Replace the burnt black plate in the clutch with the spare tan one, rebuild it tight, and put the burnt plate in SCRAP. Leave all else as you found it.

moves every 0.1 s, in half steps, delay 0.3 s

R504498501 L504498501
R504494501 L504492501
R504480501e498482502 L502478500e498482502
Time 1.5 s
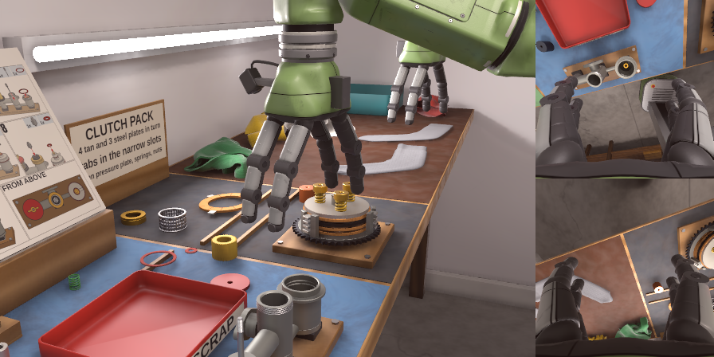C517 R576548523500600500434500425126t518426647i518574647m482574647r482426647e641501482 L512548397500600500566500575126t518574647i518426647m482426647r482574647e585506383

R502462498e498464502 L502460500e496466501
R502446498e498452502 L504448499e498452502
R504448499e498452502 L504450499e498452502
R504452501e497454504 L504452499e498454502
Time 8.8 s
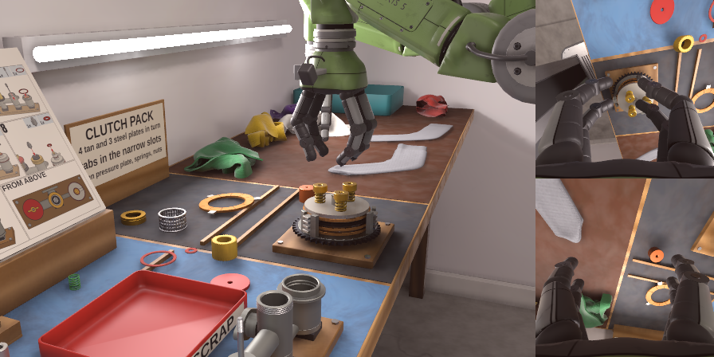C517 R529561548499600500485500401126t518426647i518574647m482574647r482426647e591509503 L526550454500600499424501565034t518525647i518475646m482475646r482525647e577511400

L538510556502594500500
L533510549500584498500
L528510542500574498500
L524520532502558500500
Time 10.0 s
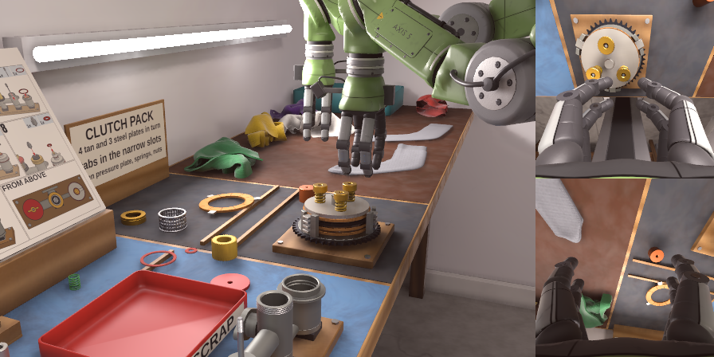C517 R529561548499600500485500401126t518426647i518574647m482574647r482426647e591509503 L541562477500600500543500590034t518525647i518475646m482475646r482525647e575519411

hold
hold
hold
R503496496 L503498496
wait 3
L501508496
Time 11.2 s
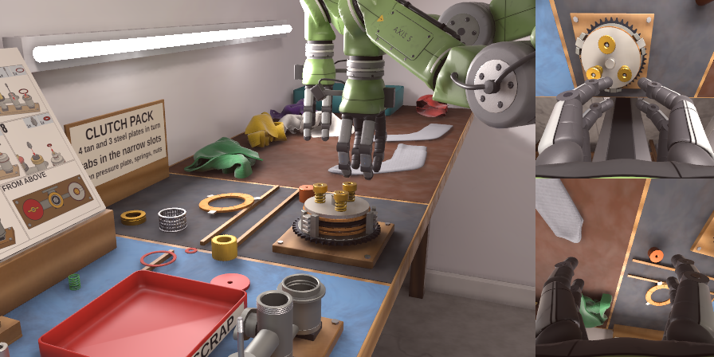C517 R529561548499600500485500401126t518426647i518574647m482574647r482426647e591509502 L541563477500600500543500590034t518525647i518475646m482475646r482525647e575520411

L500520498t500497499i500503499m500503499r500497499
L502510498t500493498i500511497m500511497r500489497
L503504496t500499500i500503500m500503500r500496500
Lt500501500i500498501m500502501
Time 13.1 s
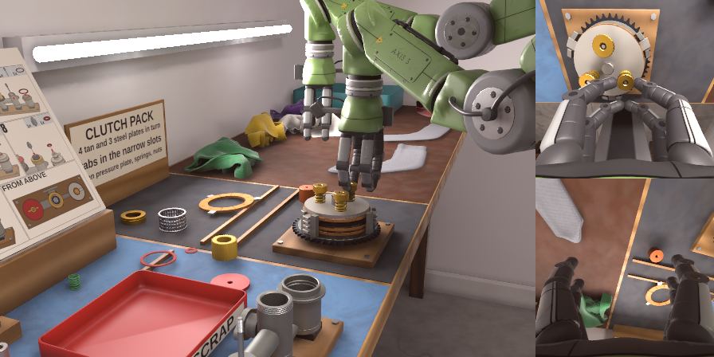C517 R529561548499600500485500401126t518426647i518574647m482574647r482426647e591509502 L541570477500600500541500591020t518518646i518482646m482492643r482507643e575528410

L496498516500382502500t501481491i500527487m500516491r500484491
L494498513500382502500t501479491i500529486m500518490r500482490
L492498511502382500500
L489498508502382500500t500480491
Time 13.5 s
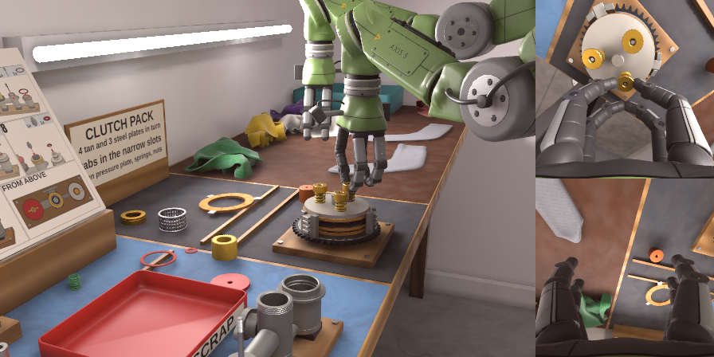C517 R529561548499600500485500401126t518426647i518574647m482574647r482426647e591509502 L540570480500600499467501594017t518517646i518484645m482494642r482505642e574524412

L485498506500382500500
L483498504500382500500
L484498500500382500500
L484498496500382502500t500482492i500526488m500516492r500484492
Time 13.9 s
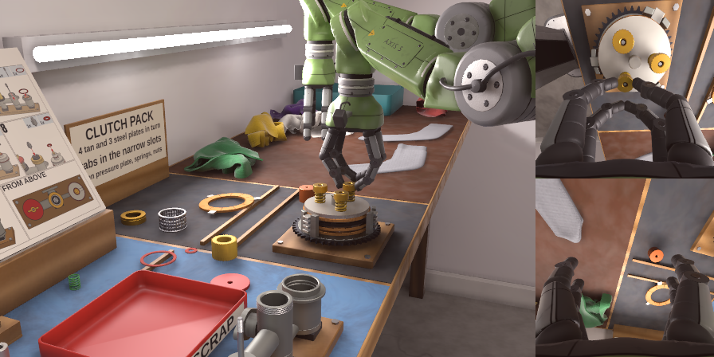C517 R529561548499600500485500401126t518426647i518574647m482574647r482426647e591509502 L538570483500600500407500538017t518517646i518484645m482495642r482505642e573520415

L489498494500412502500t500492497i500512496m500507497r500493497
L495498495502452500500t500501500i500500501m500500501r500499500
L502500498502514500500i500499500m500499500r500501500
L510500501500574500500t500501500i500499500m500499500r500501500
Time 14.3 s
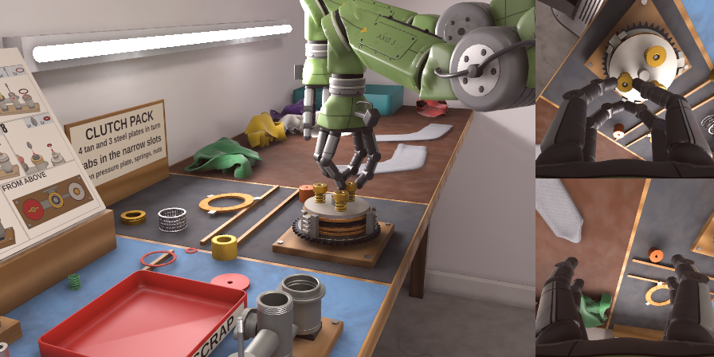C517 R529561548499600500485500401126t518426647i518574647m482574647r482426647e591509502 L534570482500600499410500457017t518516646i518483646m482494642r482505642e571516416

L518500503500608500500t500502500i500499499m500498499r500502499
L520498501500618500500t500503499i500499499m500498499r500502499
L519500495500618500500t500502500i500499499
L518500490500618500500i500499500m500495501r500505501
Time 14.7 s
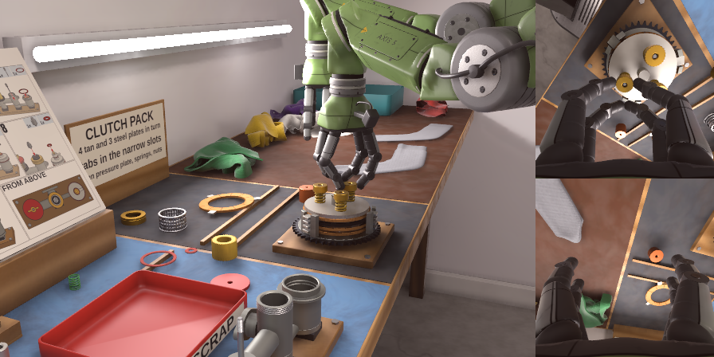C517 R529561548499600500485500401126t518426647i518574647m482574647r482426647e591509502 L535570483500600500403500478023t518519646i518480647m482492643r482507643e572516415

L516500486500618500500t500500501m500491503r500509503
L514498484500618500500i500499501m500490504r500510504
L512498484500618500500m500492503r500508503
L508500483500618500500m500497502r500503502
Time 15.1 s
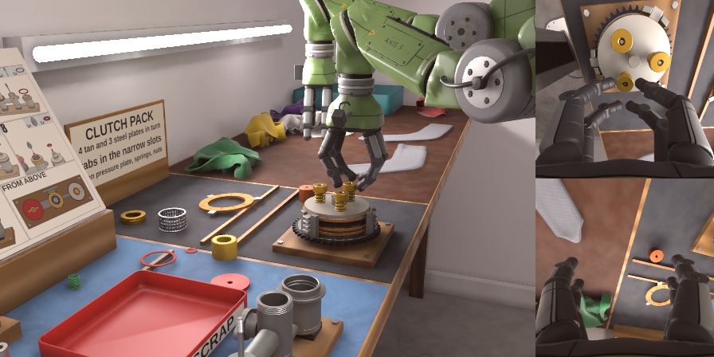C517 R529561548499600500485500401126t518426647i518574647m482574647r482426647e591509502 L539570482500600500419500558026t518521646i518479646m482489642r482511642e573519415

L505500480500618500500t500496500i500504500m500503501r500497501
L501498480500616500500
L498498484500588500500t500495500i500505500m500505500r500496500
L497500492500548500500t500501500i500504500
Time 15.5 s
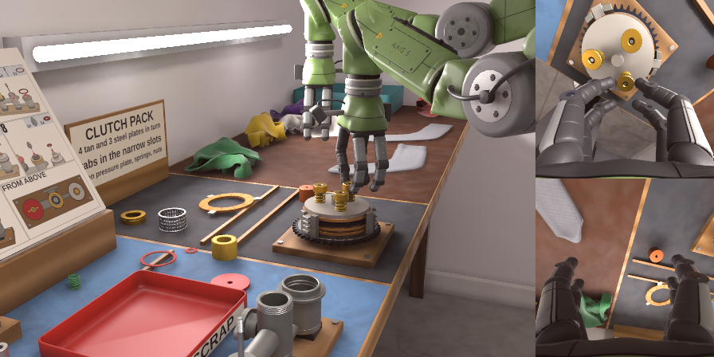C517 R529561548499600500485500401126t518426647i518574647m482574647r482426647e591509502 L541570479500600500490500600026t518521646i518479646m482480646r482519646e574523412

L502500500500486500500t500493498i500509497m500509497r500491497
L505500509500426500500t500484493i500520491m500519491r500480491
L504500515500392500500t500477489i500530484m500528484r500472484
L500498516500382500500i500529485m500520488r500480488
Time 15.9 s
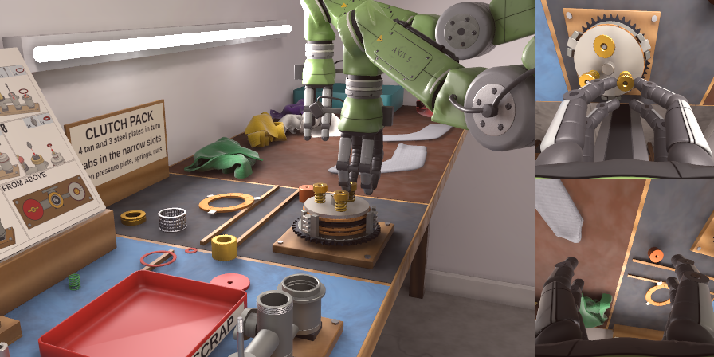C517 R529561548499600500485500401126t518426647i518574647m482574647r482426647e591509502 L540570477500600500540500592021t518519647i518482647m482485646r482515646e575526410

L496498516500382500500t500478490i500529485m500519489r500481489
L492498513502382500500i500530485m500520489r500480489
L488496510502382500500i500531484
L487498508500382500500
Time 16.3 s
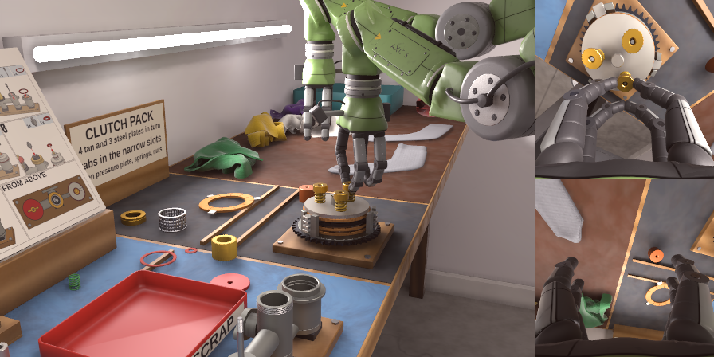C517 R529561548499600500485500401126t518426647i518574647m482574647r482426647e591509502 L541570480500600499466501594017t518517646i518484646m482495642r482505642e574524412

L485498504500382500500i500530485r500481489
L484498502500382502500t501479491i500529486m500519490r500481490
L484498498500382502500
L485498494500384500500t501482492i500526488m500516491r500484491
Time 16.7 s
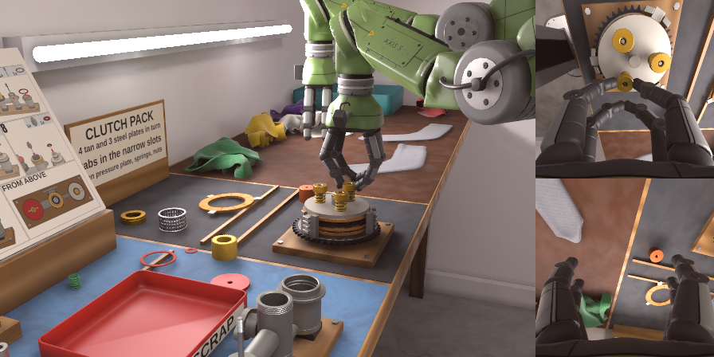C517 R529561548499600500485500401126t518426647i518574647m482574647r482426647e591509502 L538570483501600500407501537017t518516646i518484646m482495642r482505642e573520415

L489498492500412500500t500492497i500512496m500508497r500492497
L495498493500450500500t499500500i500500501m500500499r500500499
L499498496500480500500t499501500i500499500m500499500r500501500
Lt500501499i500499499m500499499r500501499
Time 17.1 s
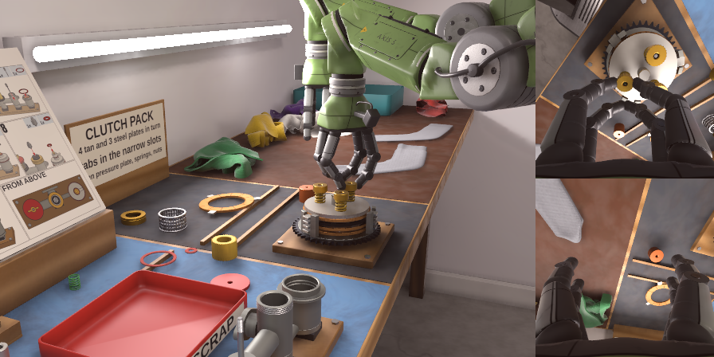C517 R529561548499600500485500401126t518426647i518574647m482574647r482426647e591509502 L534570483500600500410500457017t519516646i518483646m482495643r482505643e572516416

Lt500502499i500499499m500498499r500502499
Lt500503500i500497500m500497500r500503500
Lt500503500i500497500
L504498499500518500500t500501500i500498500m500495501r500505501
L510498501500560500500m500492502r500509502
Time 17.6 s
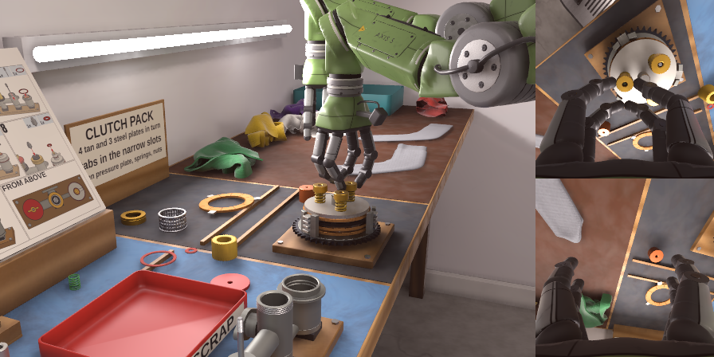C517 R529561548499600500485500401126t518426647i518574647m482574647r482426647e591509502 L534570482501600500417500445023t518519646i518480646m482492642r482508642e571515415

L516498502502598500500m500491503r500510503
L520500501502616500500t501500501m500492503r500508503
L521500497500618500500t501501501r500505502
L519498493500618500500m500497501
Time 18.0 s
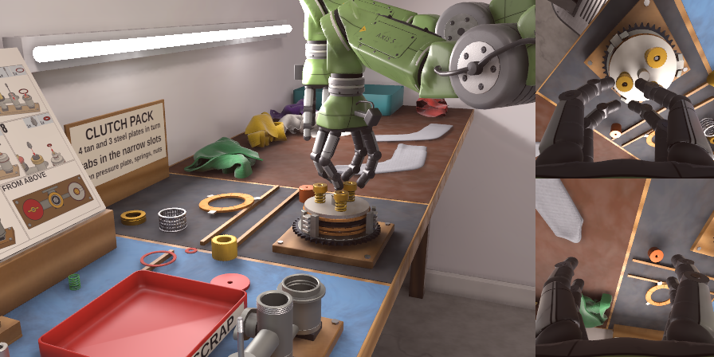C517 R529561548499600500485500401126t518426647i518574647m482574647r482426647e591509502 L535570483500600499405500470027t518521646i518478646m482485644r482515644e571515416

L516498488500618500500
L514500486500618500500r500501500
L512500484500618500500
L511500481500618500500
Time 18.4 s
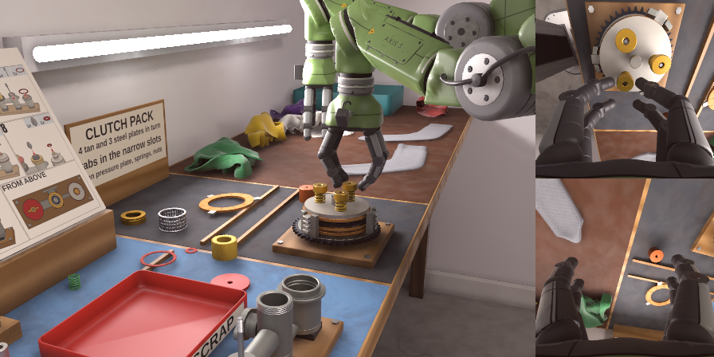C517 R529561548499600500485500401126t518426647i518574647m482574647r482426647e591509502 L539570482500600500414500551028t519522647i518478646m482479646r482521646e573519415

L505500480500618500500t500495500i500504500m500504500r500496500
L501498480500618500500m500505500r500495500
L498498484500602500500t500494500i500504500m500505500
L500500488500564500500t500500499i500504500m500504500r500496500
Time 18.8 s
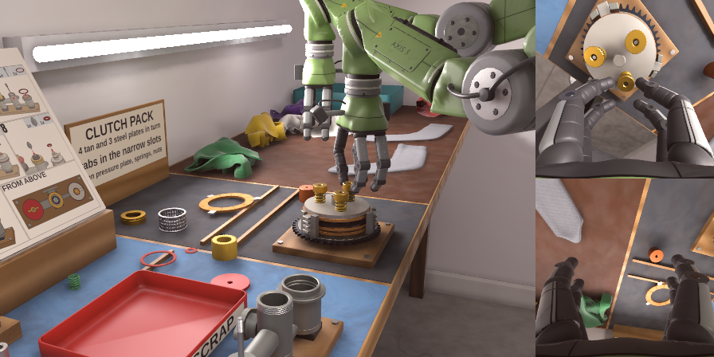C517 R529561548499600500485500401126t518426647i518574647m482574647r482426647e591509502 L541570479500600500482500598028t519522647i518478646m482479647r482522646e574522412

L501500496500512500500t500497499i500502500
Re500498500 L503500505500450500500t500491496i500510496m500510496r500490496e497512510
L504498513500404500500t500484494i500518492m500517492r500483492
L502498516500384500500t500482493i500522491m500519491r500481491
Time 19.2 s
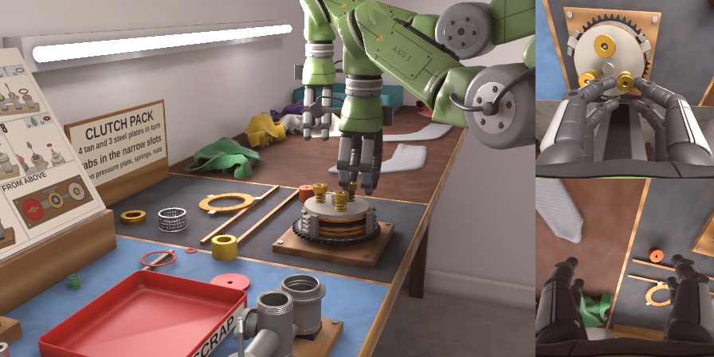C517 R529561548499600500485500401126t518426647i518574647m482574647r482426647e591509502 L540570477500600500540500592021t519519647i518482647m482484647r482516646e575526410

L498498516500380500500i500521491m500512494r500488494
L494498513500382500500i500522491m500511495r500489495
L490498511500382500500i500523490
L489498508502382500500
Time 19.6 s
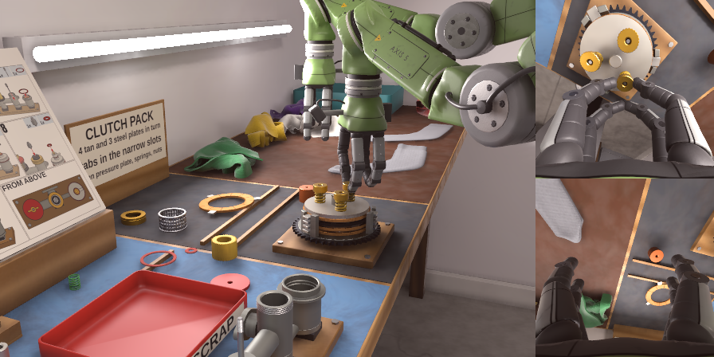C517 R529561548499600500485500401126t518426647i518574647m482574647r482426647e591509502 L541570480500600500475500597017t519516646i518483646m482495642r482506642e574526412

L487498506500382502500e493486509
L486498502500382502500e493488509
L484498500500382500500e493490505
Re500500500 L482498495502382500500e494486501
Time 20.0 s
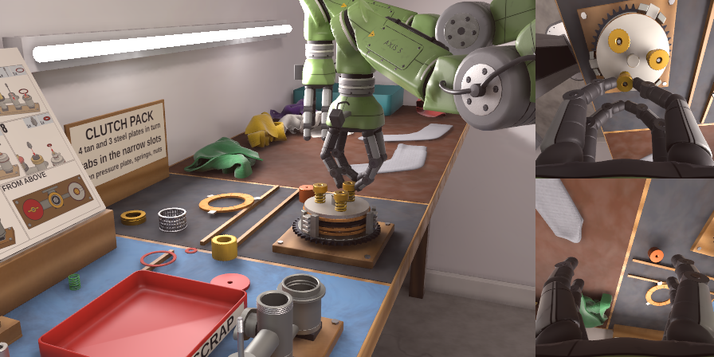C517 R529561548499600500485500401126t518426647i518574647m482574647r482426647e591509502 L538570483500600500411500545017t518516646i518483646m482495642r482506642e573521415

L487498492500396500500t500490496i500514495m500507497r500493497
L493498493500434500500t500498500i500503500m500501500r500499500
L501498496500488500500t500501500i500499500m500499500r500501500
L508498501500552500500t500501500i500499500m500499500r500501500
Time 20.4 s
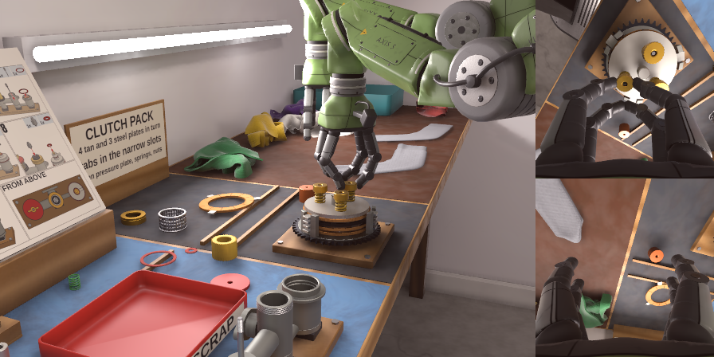C517 R529561548499600500485500401126t518426647i518574647m482574647r482426647e591508502 L534570483500600500410500456018t518516646i518483646m482494642r482506642e571518416

L516500502500596500500t500502499i500499499m500498499r500502499
L520500501500614500500t500502500i500498500m500498500r500502500
L519498497502618500500t500504499i500497499m500496500r500504500
L517498492502618500500t500503500i500498500
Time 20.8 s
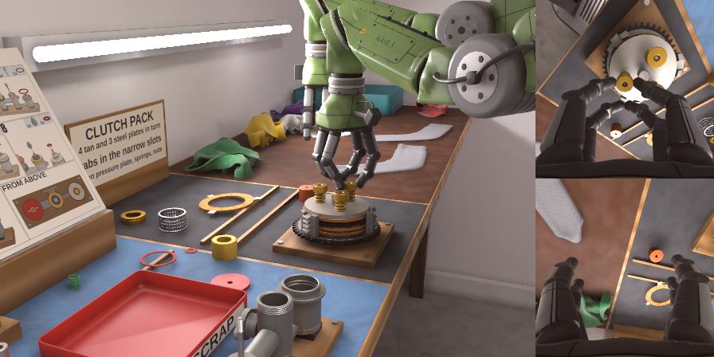C517 R529561548499600500485500401126t518426647i518574647m482574647r482426647e591508502 L535570483501600500405500470022t518519647i518480647m482493643r482508643e571518416

L518498488500618500500t500501500i500499500m500493502r500507502
L516498486500618500500m500492503r500508503
L512498486500618500500m500492503r500508503e506522489
L508500483500618500500m500494502r500506502
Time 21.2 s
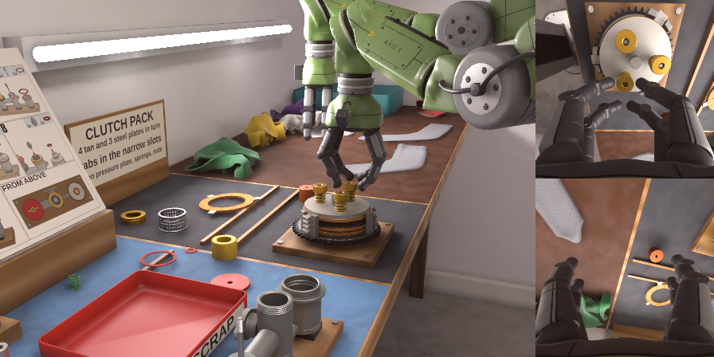C517 R529561548499600500485500401126t518426647i518574647m482574647r482426647e591508502 L539570482500600500414500551028t518523646i518478646m482489643r482511643e573521415

L505500480500618500500t500496500i500503500m500502501r500498501
L501498480500618500500t500495500i500504501
L501500482500602500500t500495500m500504500
L500500488500564500500t500501500i500505500m500503500r500497500
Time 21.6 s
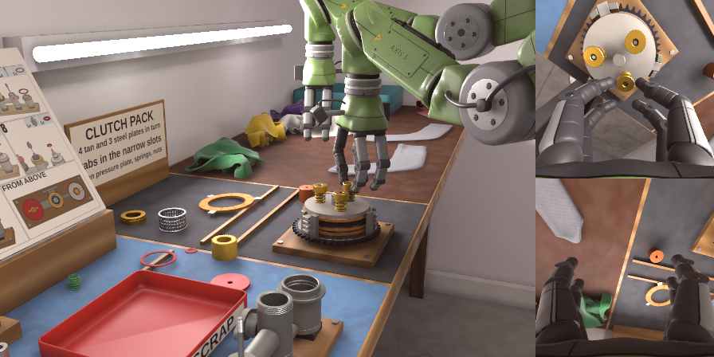C517 R529561548499600500485500401126t518426647i518574647m482574647r482426647e591509502 L541570479500600500482500598028t518522647i518478646m482481646r482520646e574525413

L499500492500530500500t500497499i500504499m500503499r500497499
L501498496500510500500t500490496i500512495m500511495r500489495
Lt500483493i500519491m500519491r500482491
Lt500482492i500521490m500518491r500482491
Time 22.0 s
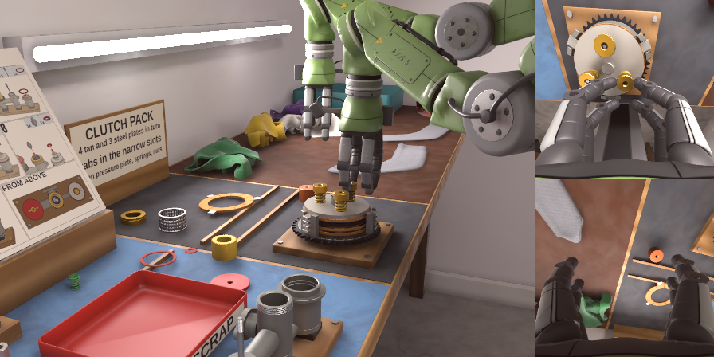C517 R529561548499600500485500401126t518426647i518574647m482574647r482426647e591509502 L540570477500600500541500591022t518520647i518482647m482485646r482515646e575528411

Lt500483493i500522491m500513495r500488495
L502498500500482500500
L503498507500440500500
L502498512500402500500
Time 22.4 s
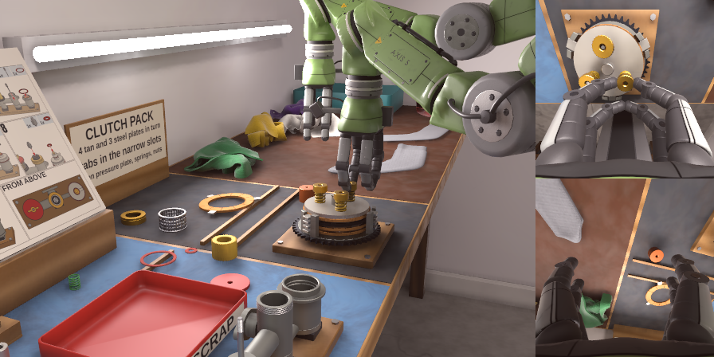C517 R529561548499600500485500401126t518426647i518574647m482574647r482426647e591509502 L540570477500600500543500590018t519517646i518483646m482495642r482506642e575528411

L500498516500384502500
L498498516500382502500
L494498513500382500500e494486511
L490498511502382500500e492490511
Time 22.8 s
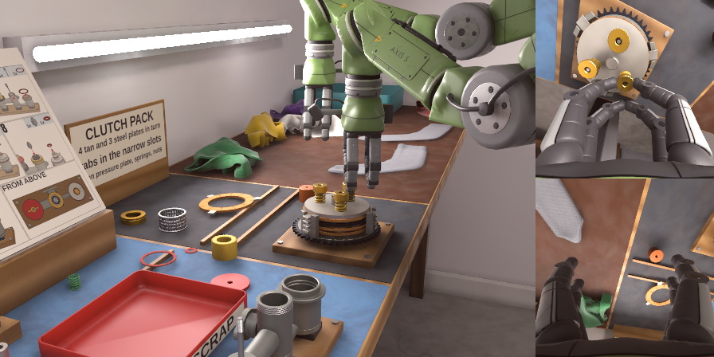C517 R529561548499600500485500401126t518426647i518574647m482574647r482426647e591509502 L541570479500600500496500600018t518517646i518483646m482495643r482506643e574526412

L487498508502382500500
L485498506500382502500
L484498502500382500500
L484498498500382500500
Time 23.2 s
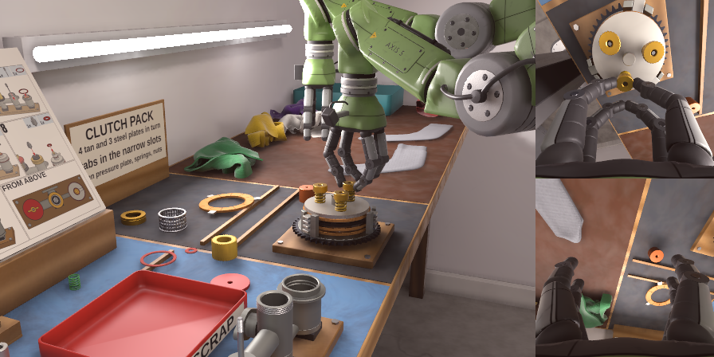C517 R529561548499600500485500401126t518426647i518574647m482574647r482426647e591509502 L539570482500600500422500563018t518517646i518483646m482495643r482506643e573523414

L483498493500382500500
L487498492500398502500t500490497i500514495m500507497r500492497
L493498493500434502500t500498499i500503499m500501499r500499499
R503498496 L501498496500488500500t500501500i500499500m500499500r500501500
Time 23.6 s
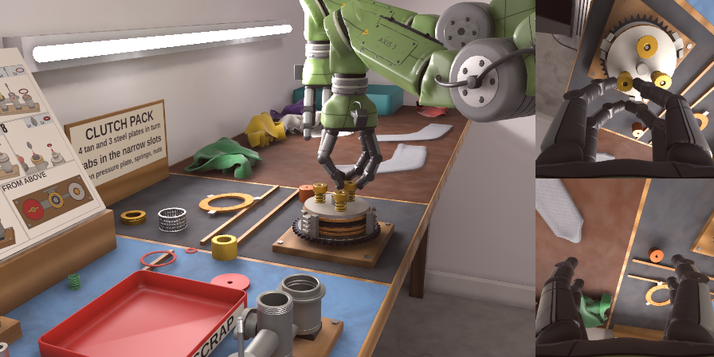C517 R529561548499600500485500401126t518426647i518574647m482574647r482426647e591509502 L536570483501600500401501483018t518517646i518483646m482495643r482506643e572519416

L508498499500552500500t500501500i500499500m500499500r500501500
L516498502500596500500t500502500i500499500m500498500r500502500
L520498501500614500500t500502500i500499500m500498500r500502500
L520498499500618500500t500504499i500497499m500497500r500503500
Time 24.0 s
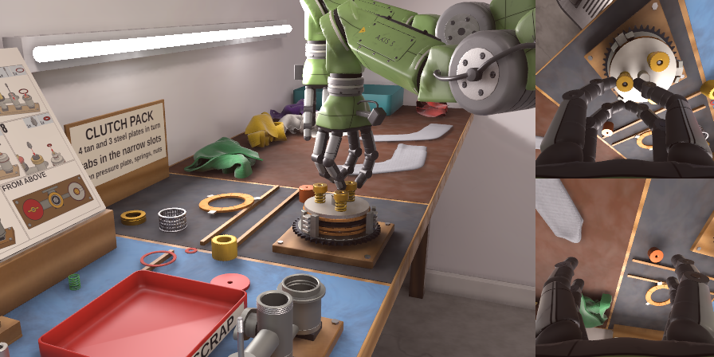C517 R529561548499600500485500401126t518426647i518574647m482574647r482426647e591509502 L534570482500600500412500453021t518518646i518481647m482494643r482508643e571517416

L517500492500618500500i500498500r500503500
L516500488500618500500t500501500m500491502r500508502
L516500486500618500500m500490502r500509502
L512498484500618500500m500490503r500508503
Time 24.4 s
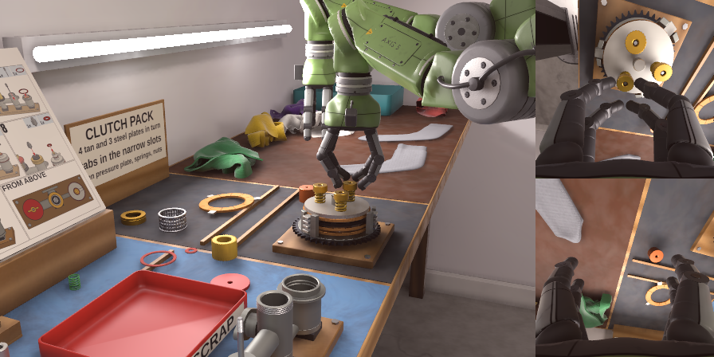C517 R529561548499600500485500401126t518426647i518574647m482574647r482426647e591509502 L538570483500600499405500532027t518522646i518479646m482491643r482510643e572520415

L508498483500618498500r500505502
L505500480500618500500t500497500i500505500m500503501r500498501
L503500480500618500500t500496500
L501500482500602500500t500496500i500506500m500505500r500495500
